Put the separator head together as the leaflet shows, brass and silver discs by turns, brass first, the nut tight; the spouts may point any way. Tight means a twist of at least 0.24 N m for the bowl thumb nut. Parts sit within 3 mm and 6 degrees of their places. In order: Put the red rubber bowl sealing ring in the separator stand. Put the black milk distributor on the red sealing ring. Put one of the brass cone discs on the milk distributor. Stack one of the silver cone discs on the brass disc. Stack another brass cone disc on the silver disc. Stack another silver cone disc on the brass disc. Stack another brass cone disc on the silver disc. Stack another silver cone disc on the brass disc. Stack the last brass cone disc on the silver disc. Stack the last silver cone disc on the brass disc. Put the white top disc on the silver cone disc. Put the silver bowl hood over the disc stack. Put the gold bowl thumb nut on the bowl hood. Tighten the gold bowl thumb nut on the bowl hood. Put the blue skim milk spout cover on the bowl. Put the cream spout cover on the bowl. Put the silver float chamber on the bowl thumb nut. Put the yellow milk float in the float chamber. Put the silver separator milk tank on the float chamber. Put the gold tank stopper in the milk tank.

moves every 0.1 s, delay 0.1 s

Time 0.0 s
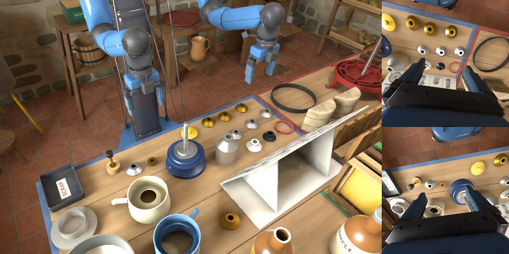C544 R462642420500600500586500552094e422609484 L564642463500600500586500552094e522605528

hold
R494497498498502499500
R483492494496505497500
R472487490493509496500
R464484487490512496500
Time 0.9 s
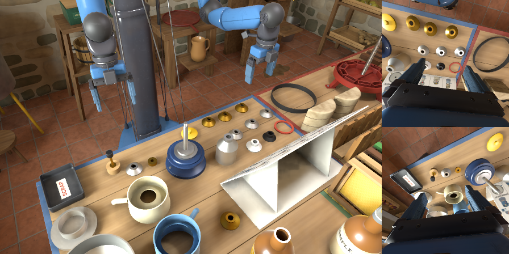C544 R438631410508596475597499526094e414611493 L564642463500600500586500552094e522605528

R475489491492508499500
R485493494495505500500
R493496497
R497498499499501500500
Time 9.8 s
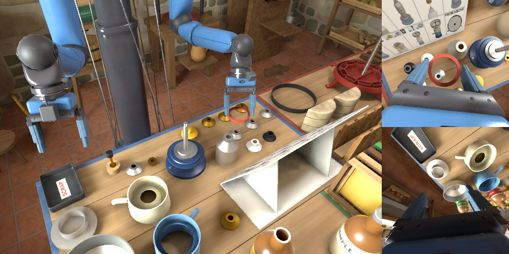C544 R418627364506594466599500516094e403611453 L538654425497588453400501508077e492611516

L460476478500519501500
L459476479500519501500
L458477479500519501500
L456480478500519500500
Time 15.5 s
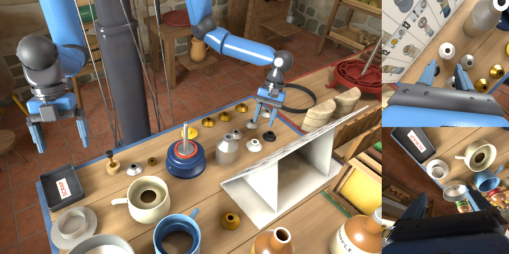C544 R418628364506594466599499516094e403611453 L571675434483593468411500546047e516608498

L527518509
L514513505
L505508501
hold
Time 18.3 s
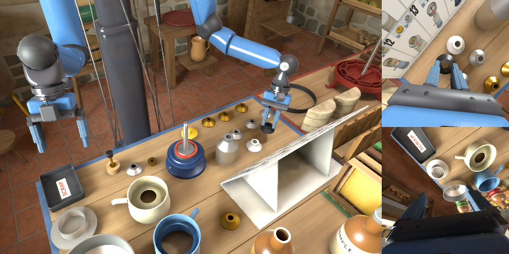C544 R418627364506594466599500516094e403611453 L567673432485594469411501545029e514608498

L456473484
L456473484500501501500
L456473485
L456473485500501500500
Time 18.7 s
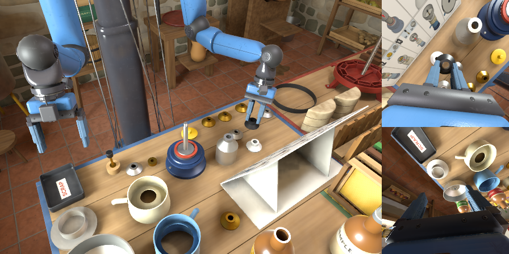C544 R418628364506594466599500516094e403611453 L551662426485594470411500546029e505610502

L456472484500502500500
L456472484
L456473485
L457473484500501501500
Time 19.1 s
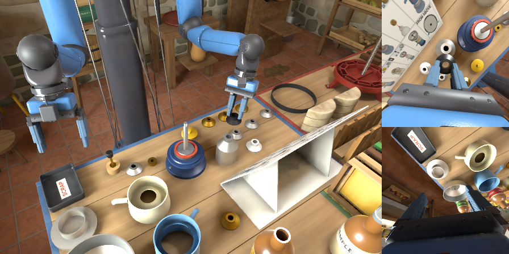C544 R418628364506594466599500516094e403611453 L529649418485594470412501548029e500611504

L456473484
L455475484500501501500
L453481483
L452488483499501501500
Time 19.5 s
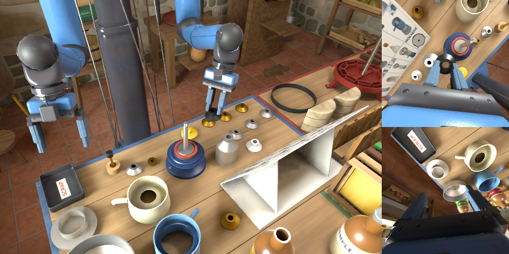C544 R418627364506594466599500516094e403611453 L512640412484594471413500549029e498611501

L457495485
L464500488500501501500
L476502491
L487501495
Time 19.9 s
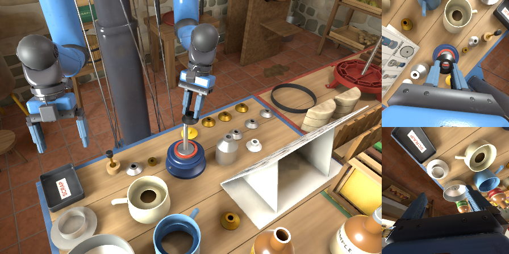C544 R418628364506594466599499516094e403611453 L496639406483594471413500550029e497610498

L494500498
hold
hold
hold
hold
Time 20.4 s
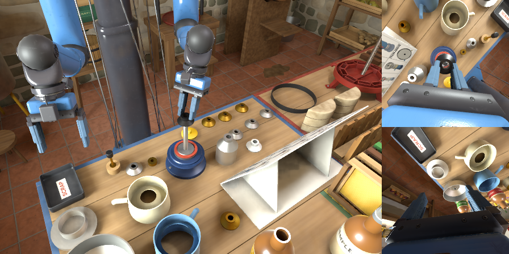C544 R418627364506594466599499516094e403611453 L495639406483594470413500550029e496610498

L500508500
L499516500
L499518501
L500518501
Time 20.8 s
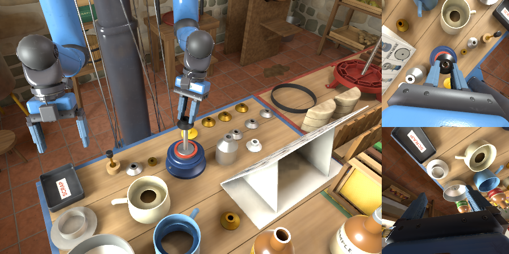C544 R418628364506594466599499516094e403611453 L495645406483594471413500550029e496611500

L500521500
L500524500
L500531501
L500537501
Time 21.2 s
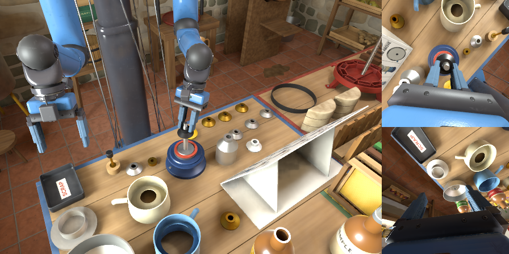C544 R418627364506594466599499516094e403611453 L495658406483594471413500550029e496611502

L500536500
L500530500
L500522501
L500514501500500500514
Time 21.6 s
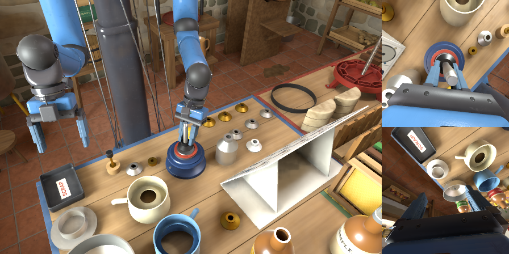C544 R418627364506594466599499516094e403611453 L495670406483594471413500550029e496611502

L500507500500500500510
L500503500
hold
hold
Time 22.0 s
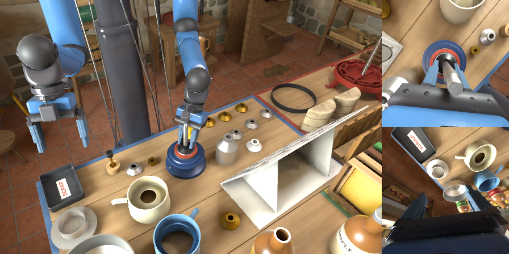C544 R418627364506594466599499516094e403611453 L495672406483594471413500550039e496611502

hold
hold
L500499500
hold
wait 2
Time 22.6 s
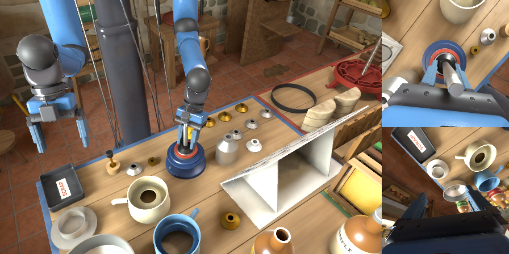C544 R418627364506594466599499516094e403611453 L495672406483594471413500550039e496611502

L504490506
L509480514
L516477524500500499500
L524475530499501498500
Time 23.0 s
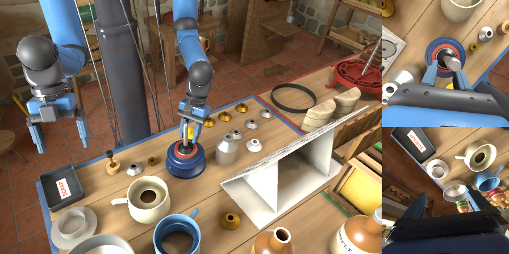C544 R418628364506594466599499516094e403611453 L499665412483594470413500550039e495611508

L531472525499502494500
L536468514499502490500
L539466505498503488500
L540465501497504486500
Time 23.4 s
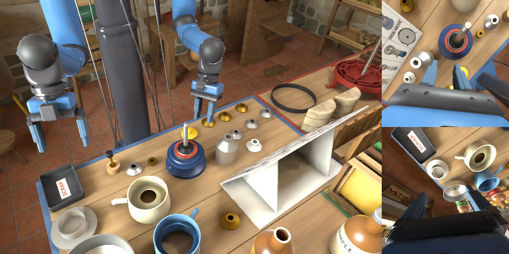C544 R418627364506594466599499516094e403611453 L516649420496595468417515553039e494611513

L540464499497504486500
L540464499497503486500
L540464499496503486500
L540463499495504486500
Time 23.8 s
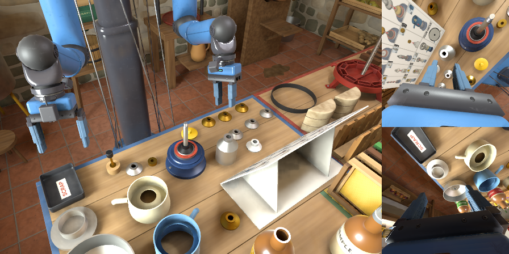C544 R418627364506594466599499516094e403611453 L534633420514591462425535556039e496611510

L540463499495504486500
L539463499495503487500
L539463499495503487500
L538464499495503487500
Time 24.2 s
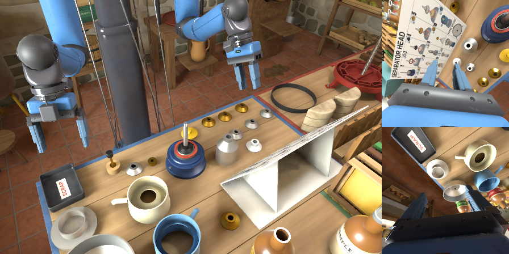C544 R418628364506594466599499516094e403611453 L551617419530584454437553557039e499611505

L533468499495503489500
L527474500496502491500
L518483500497501494500
L509490500498501497500
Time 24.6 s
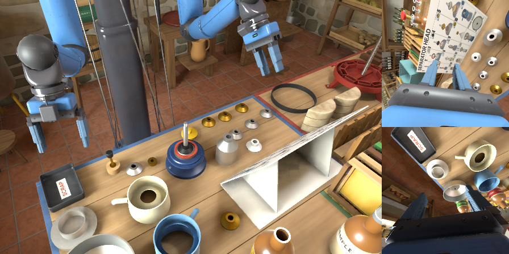C544 R418627364506594466599499516094e403611453 L561607419537578449445563555039e503610501

L504495500499500498500
hold
hold
hold
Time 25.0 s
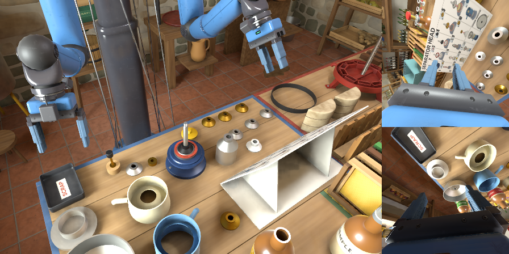C544 R418627364506594466599499516094e403611453 L562606419538576448446564555039e503610501

R500500500
R500503500e500503500 L500503500e500503500
R500509500e500509500 L500509500e500509500
R500515500e500516500 L500515500e500516500
R500520500e500520501 L500520500e500520501
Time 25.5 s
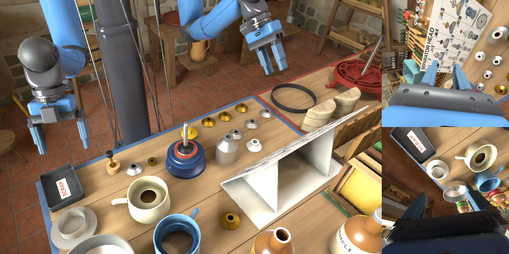C544 R418631364506594466599499516094e402615453 L562609419538577448446564555039e503614501

R500525500e500521503 L500525500e498521503
R500524500e500520502 L500525500e498521503
R500520500e500520501 L500521500e500520501
R500519500e500520500 L500519500e500520500
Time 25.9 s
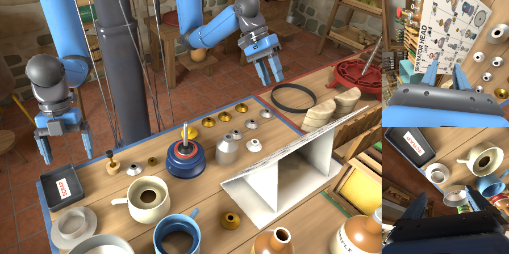C544 R418641364506594466599499516094e402624454 L562620419538576448446564555039e502623502

R500520500e500520500 L500519500e500520500
R500520500e500520500 L500520500e500520500
R500520501e500520500 L500520500e500520500
R500519501e500520500 L500520500e500520500
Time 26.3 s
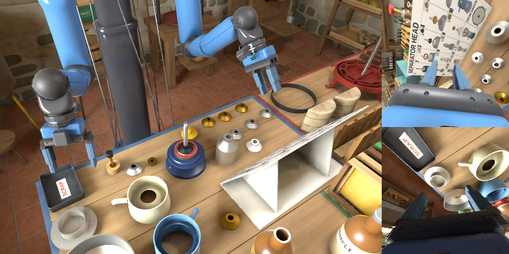C544 R418650364506594466599499516094e402633454 L562629419538576448446564555039e502632502

R500518500e500520499 L500519501e500520500
R500519500e500520499 L499519501e500520500
R500520500e500520500 L499519500e500520500
R500519500e500520500 L500518500e501520499
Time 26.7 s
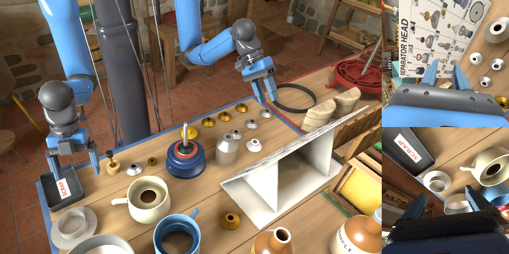C544 R418660364506594466599499516094e402642454 L562639419538577448446564555039e502641502

R500517500e500520499 L500517500e501520498
R500514500e501520497 L500514500e502520497
R500508500e500514497 L500509500e502513497
hold
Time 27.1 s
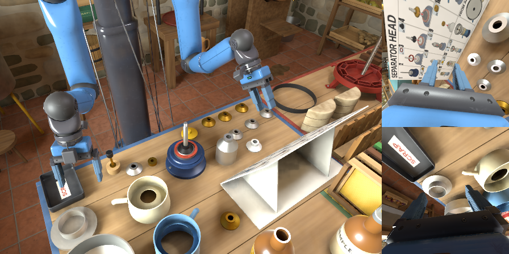C544 R418666364506594466599499516094e403650453 L562645419538577448446564555039e503649501

hold
hold
L500500500
hold
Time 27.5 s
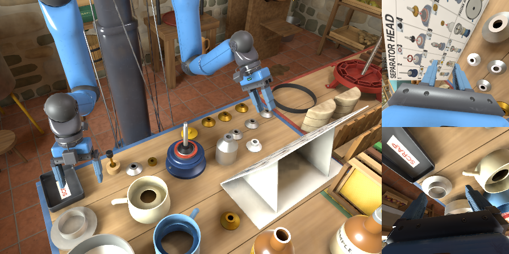C544 R418666364506594466599499516094e403650453 L562645419538577448446564555039e503649501

R505501499500502499500
R517501498501508496500
R530501496502515493500
R543501494503522490500
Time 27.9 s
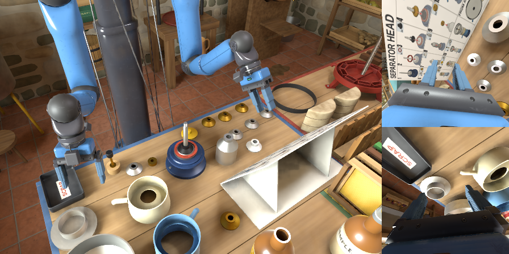C544 R426666363507594467600494503094e404650450 L562645419538577448446564555039e503649501

R550501493504526488460
R553502493505526487460
R553502492505526487460
R553501492505527488500
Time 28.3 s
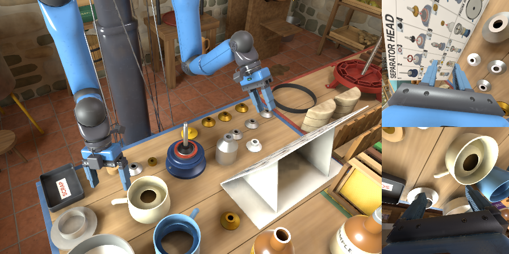C544 R449667360511595470590477463087e410648441 L562645419538577448446564555039e503649501

R554501493505527488460
R554501493506527487500
R553501492506526488500
R553501492506526488500
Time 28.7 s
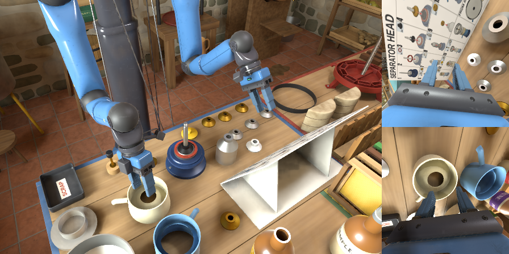C544 R470668358515595472566469432047e420645432 L562645419538577448446564555039e503649501

R553502492507527488500
R553503492508527488500
R553504491508527488500
R552507490509527489500
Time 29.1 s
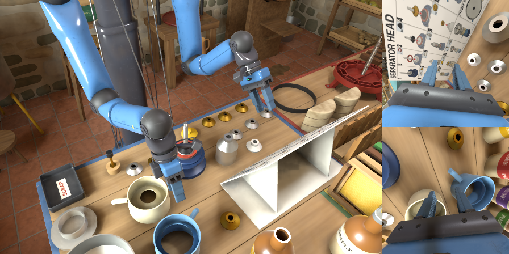C544 R496670354521595476522472407047e433638424 L562645419538577448446564555039e503649501

R552509490511527488500
R551512489513527488500
R547514489513525489500
R539516489511521491500
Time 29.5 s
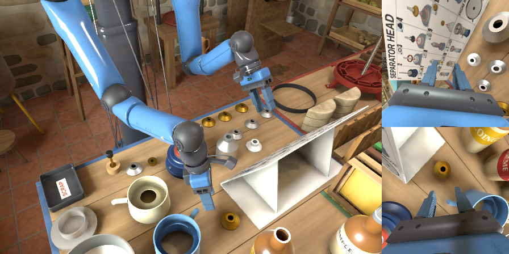C544 R517674350527595483484488402047e446626415 L562645419538577448446564555039e503649501

R527516492508515493500
R514513496504508496500
R504508498502503498500
R500503499
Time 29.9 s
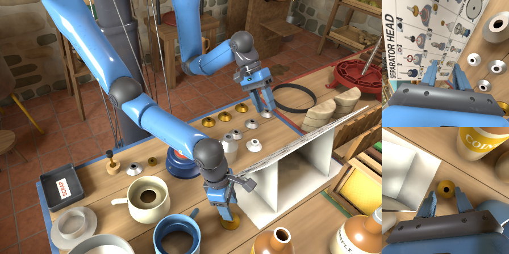C544 R527681348532594488465500406047e451619410 L562645419538577448446564555039e503649501

R499501499
hold
hold
R500500500
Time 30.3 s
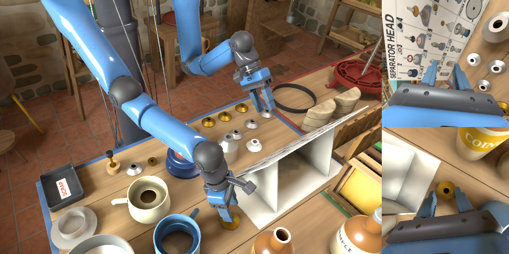C544 R527681348532594488465500406047e451619410 L562645419538577448446564555039e503649501

hold
hold
R499511500
R499521500
R499521500
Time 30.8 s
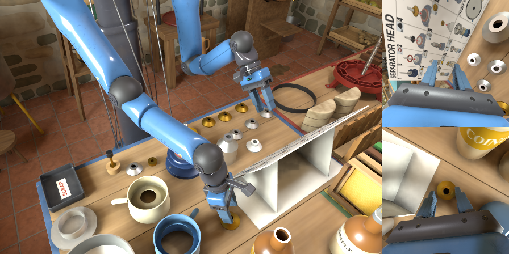C544 R527687348532594488465500406047e451618410 L562645419538577448446564555039e503649501

R499514500499501500460
R500508500499501500460
R500504500500500500460
hold
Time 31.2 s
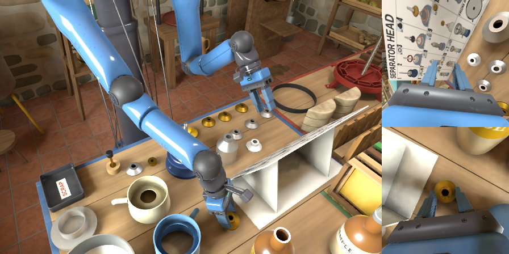C544 R527690347532594488464500407027e452617409 L562645419538576448446564555039e503649501

R500500500500500500468
hold
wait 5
R500500501 L500499500
R500496501e500494500 L500495500e500494500
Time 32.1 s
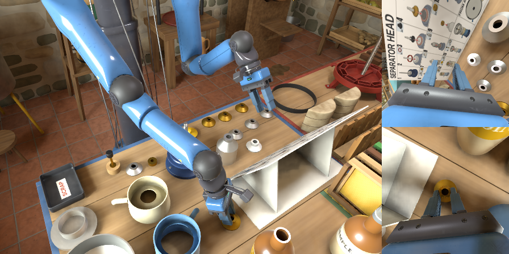C544 R527690348532594488464500407026e452618409 L562645419538577448446564555039e503649501

R500489500e500487499 L500488500e500488501
R500482500e501481499 L500482500e500482501
R499478501e500480500 L500478501e500480500
R500473500e499480501 L500474501e502478498
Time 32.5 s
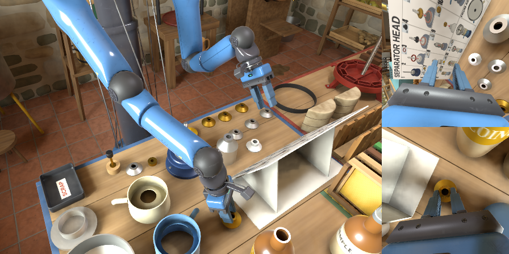C544 R527683348532594488464500407026e452610409 L562637419538576448446564555039e503642501

R500473500e499481501 L499474500e502479497
R500477500e499481500 L500477500e501480499
R500481500e500480500 L500481500e500480501
R500481500e500479499 L500482500e499480501
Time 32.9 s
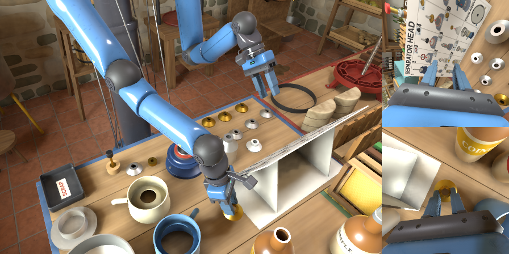C544 R527674348532594488464500407026e452602409 L562628419538576448446564555039e504633500

R500479500e500479500 L499480500e500480501
R500479500e500480500 L500479501e500480500
R500479500e500480500 L500479501e500480500
R500480501e500480500 L500480500e500480500
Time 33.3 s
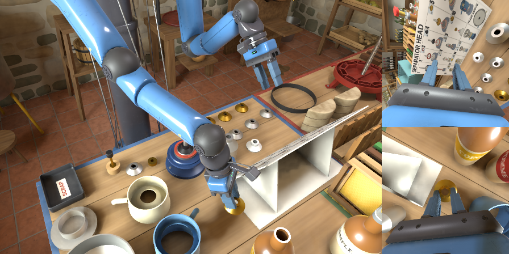C544 R527665347532594488464500407026e452593409 L562619419538577448446564555039e504624500

R500480501e500480500 L500480500e500480501
R499480500e500480500 L500480500e500480500
R499479500e500479499 L499480500e500480500
R500479500e500479500 L499479500e500480500
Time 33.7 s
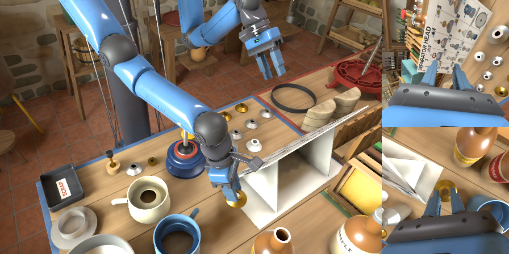C544 R526655348532594488464500407026e451584409 L562609419538577448446564555039e504615500

R500480500e500479500 L500480500e500480500
R500482500e501479499 L500482500e499480502
R500486500e501478498 L500487501e497481504
R500492501e501486499 L500492501e498489503
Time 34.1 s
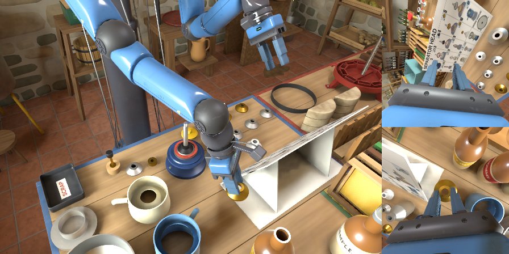C544 R527648347532594488464500407026e452574409 L562602419538577448446564555039e503606501

L500497500
hold
hold
hold
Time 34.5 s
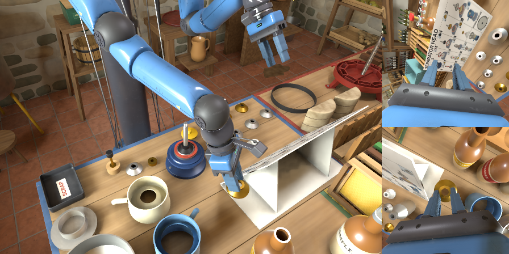C544 R527647348532594488464500407026e452573409 L562601419538577448446564555039e503605501

hold
R493496511500496500500
R486493524500492500500
R479492537500488500500
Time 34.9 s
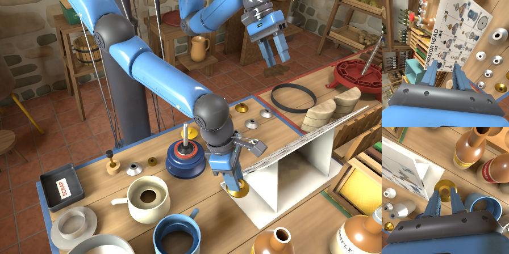C544 R524645352533594489470500405027e447580414 L562601419538577448446564555039e503605501

R475489545501485500500
R473489548501484500500
R474489548501484500500
R474490548501484500500
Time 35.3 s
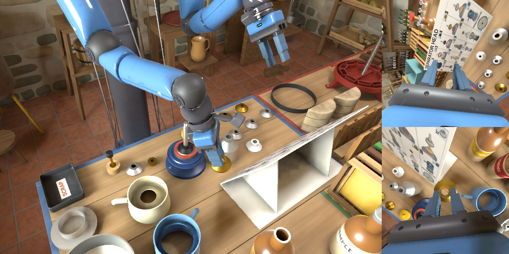C544 R514641370535594496489500401027e434595428 L562601419538577448446564555039e503605501

R473491548501485500500
R472494548500486501500
R473498548500488501500
R476501543501491500500
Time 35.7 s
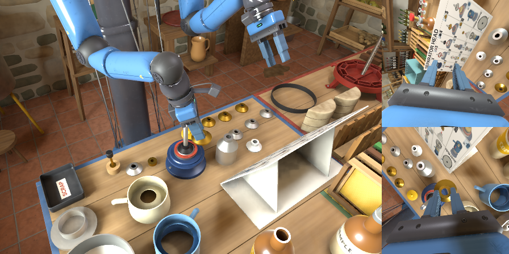C544 R501638390534594503511499401026e421602441 L562601419538577448446564555039e503605501

R480502535501494500500
R486502524501496500500
R492501513
R497501506
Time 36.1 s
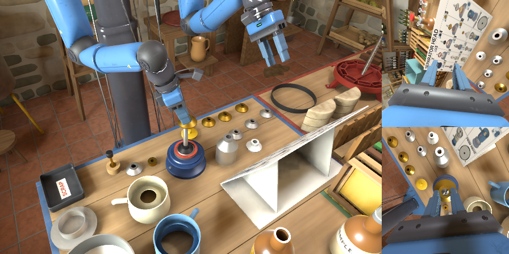C544 R494638404534594507519500402026e413605448 L562601419538576448446564555039e503605501

hold
hold
hold
hold
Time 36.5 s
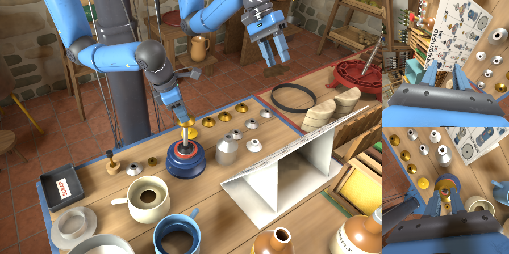C544 R493638405534594507519500402026e413605449 L562601419538577448446564555039e503605501

R499507500
R499514500
R499517500
R499517500
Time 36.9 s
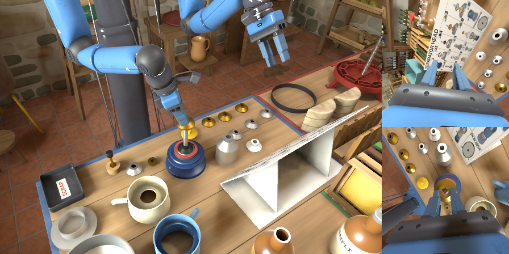C544 R493644405534594507519501402026e412605449 L562601419538577448446564555039e503605501

R500519500
R500523500
R499529500
R499534500
